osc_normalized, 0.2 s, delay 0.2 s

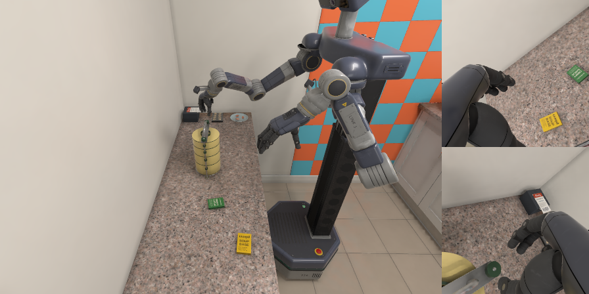R 603 -83 311, 0 0 -100, 57 -82 0, 40, tips 15 20 124, 24 74 125, 6 75 125, -10 40 66, -22 39 60. L 321 400 435, 0 0 -100, -100 0 0, 96, tips 15 12 123, 21 -106 124, 4 -106 125, -13 -107 122, -28 -104 102. Base. Camera 474 1012 872, 4 -81 -58, -100 -3 -3

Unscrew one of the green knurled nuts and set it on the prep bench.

[0.001, 0.001, -0.005, 0.000, 0.000, 0.000, 0.39, -0.003, -0.002, 0.001, 0.004, -0.005, 0.003, 0.000, -0.005, 0.000, 0.005, 0.000, 0.003, -0.006, 0.000, 0.003, 0.000, 0.000, 0.000, 0.000, 0.000, 0.000, -1.00, 0.000, 0.000, 0.000, 0.000, 0.000, 0.000, 0.000, 0.000, 0.000, 0.000, 0.000, 0.000, 0.000, 0.000, 0.000, 0.000, 0.000, 0.000]
